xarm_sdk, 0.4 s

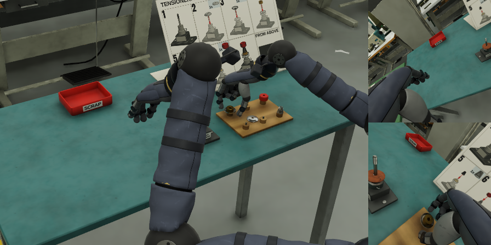R 721 -136 30, -2 17 -98, 97 24 3, 27, tips 15 18 124, 15 76 125, 6 43 74, -10 40 66, -21 39 60. L 562 241 228, 0 0 -100, -100 0 0, 96, tips 15 12 123, 21 -106 124, 4 -105 125, -13 -107 122, -28 -104 102. Base. Camera -95 804 852, 60 -56 -58, -67 -74 3
right.set_servo_cartesian([720.6, -136.0, 30.3, 178.4, -10.0, 104.3])
right.set_gripper_position(238)
right.move_thumb(15.0, 17.6, 124.2)
right.move_index(15.2, 75.8, 125.1)
right.move_middle(6.1, 43.2, 74.0)
right.move_ring(-10.2, 40.4, 65.8)
right.move_little(-21.5, 38.7, 59.6)
left.set_servo_cartesian([562.1, 240.6, 228.4, 180.0, 0.0, -90.0])
left.set_gripper_position(850)
left.move_thumb(15.0, 12.0, 123.1)
left.move_index(21.0, -105.7, 124.2)
left.move_middle(4.0, -105.1, 125.3)
left.move_ring(-12.6, -106.6, 121.6)
left.move_little(-28.2, -104.3, 102.3)
base.move(0.0, 0.0, 0.0)

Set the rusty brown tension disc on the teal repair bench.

right.set_servo_cartesian([720.4, -136.2, 30.5, 178.4, -10.0, 104.3])
right.set_gripper_position(240)
right.move_thumb(15.2, 18.0, 124.2)
right.move_middle(6.1, 43.2, 74.2)
right.move_ring(-10.3, 40.1, 65.0)
right.move_little(-21.1, 38.7, 59.8)
left.set_gripper_position(632)
left.move_index(15.4, -105.7, 124.1)
left.move_middle(6.0, -44.0, 76.2)
left.move_ring(-10.2, -39.7, 70.1)
left.move_little(-21.0, -37.9, 68.7)
